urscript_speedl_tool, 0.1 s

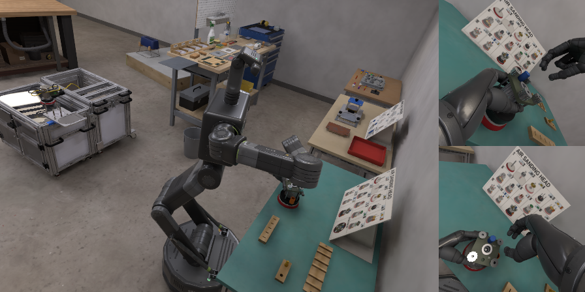R 528 837 1022, 4 100 4, 98 -3 -19, 26, tips 15 26 124, 24 68 125, 6 68 126, -10 40 66, -22 39 60. L 508 943 1063, -5 8 -100, -100 0 5, 58, tips 18 -15 128, 26 -90 128, 3 -87 131, -13 -118 118, -31 -109 99. Base. Camera 1840, 8 56 82, 99 -14 0

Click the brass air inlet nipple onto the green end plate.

speedl(in_tool([-0.277, -0.002, 0.055, 0.05, -0.05, 1.02]), a=5) # right
rq_move(185) # right
set_thumb([0.000, 0.000, 0.000]) # right
set_index([0.000, 0.000, 0.000]) # right
set_middle([0.000, 0.000, 0.000]) # right
set_ring([0.000, 0.000, 0.000]) # right
set_little([0.000, 0.000, 0.000]) # right
speedl(in_tool([0.000, 0.000, 0.000, 0.00, 0.00, 0.00]), a=5) # left
rq_move(140) # left
set_thumb([0.000, 0.000, 0.000]) # left
set_index([0.000, 0.000, 0.000]) # left
set_middle([0.000, 0.000, 0.000]) # left
set_ring([0.000, 0.000, 0.000]) # left
set_little([0.000, 0.000, 0.000]) # left
set_base([0.000, 0.000, 0.00])
